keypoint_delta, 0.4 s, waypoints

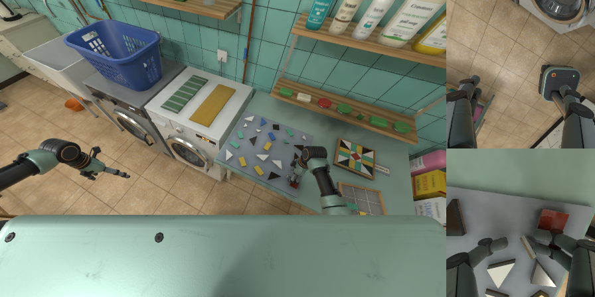R 376 779 286, 0 100 0, -29 0 -96, 36, tips 0 -27 130, 12 26 131, -12 26 131. L -510 644 227, 0 100 0, 100 0 0, 126, tips 0 75 145, 12 -74 147, -12 -74 147. Base. Camera 801, 0 87 50, 100 0 0

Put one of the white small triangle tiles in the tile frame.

R493496511501500504499500495t500500500i500500500m500500500 L500500500 B500500500
